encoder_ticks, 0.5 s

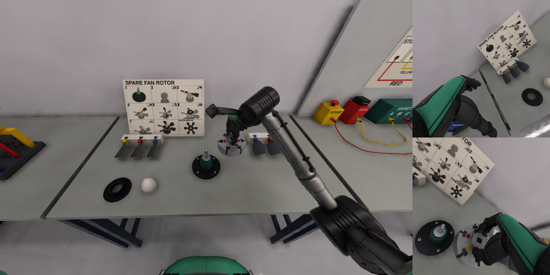R joints 39 21 -32 119 18 -104 37, 487 -96 187, 0 0 -100, 100 4 0, 32, tips 15 23 124, 24 70 125, 6 70 125, -10 43 55, -22 42 51. L joints 14 62 48 113 72 -115 1, 338 498 371, 0 0 -100, -100 0 0, 96, tips 15 12 123, 21 -106 124, 4 -106 125, -13 -107 122, -28 -104 102. Torso joints 295. Base. Head 0 39. Camera 119 0 535, 73 0 -69, 0 -100 0
2491,2283,1688,3399,2253,862,2468,32,15,23,124,24,70,125,6,70,125,-10,43,55,-22,42,51,2208,2748,2599,3329,2866,738,2055,96,15,12,123,21,-106,124,4,-106,125,-13,-107,122,-28,-104,102,295,0,0,2048,2049,2492

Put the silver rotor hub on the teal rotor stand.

2510,2253,1662,3380,2228,850,2490,17,19,57,112,21,50,119,6,53,118,-11,44,55,-21,41,51,2207,2747,2601,3329,2866,737,2054,96,15,12,123,21,-106,124,4,-106,125,-13,-107,122,-28,-104,102,295,0,0,2048,2049,2492
